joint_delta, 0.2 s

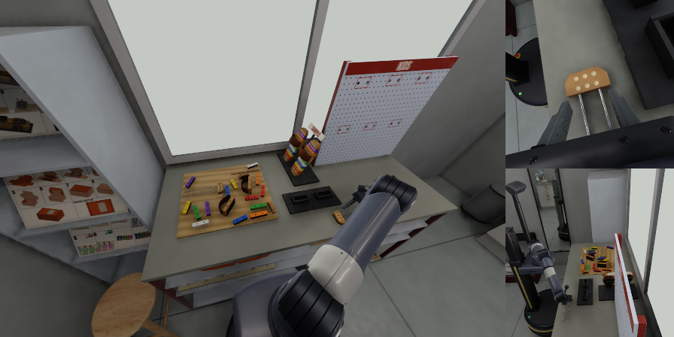R joints 60 80 36 17 95 -153, 381 -430 42, 0 57 -82, 100 0 1, 55. Torso joints 530. Base. Head -12 43. Camera 22 135 781, 72 -15 -68, -20 -98 0

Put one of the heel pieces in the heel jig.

R500519497498482499500 B500500500
